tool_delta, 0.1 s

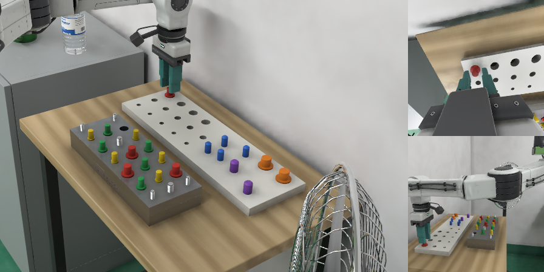R -47 707 1346, 0 100 -1, 59 -1 -81, 29. Base. Camera 1560, 3 54 84, 100 -5 0

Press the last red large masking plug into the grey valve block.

R501499513500500500500 B500500500
